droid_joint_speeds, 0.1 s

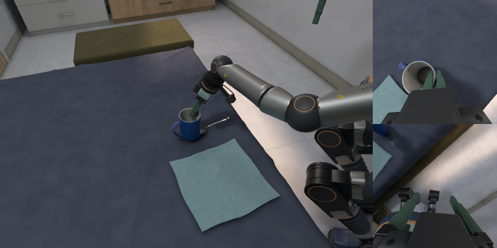R joints 114 39 -84 110 -65 103 -105, 358 -139 348, 1 0 -100, 0 -100 0, 80. L joints 65 22 -64 57 46 -70 37, 658 207 73, 42 5 -90, 8 -100 -2, 7. Torso joints 62. Camera 327 816 657, 38 -63 -68, -88 -48 -4

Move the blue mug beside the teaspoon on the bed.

[0.00, 0.00, 0.00, 0.00, 0.00, 0.00, 0.00, 0.00, 0.00, 0.00, 0.00, 0.00, 0.00, 0.00, 0.00, 1.00, 0.000]
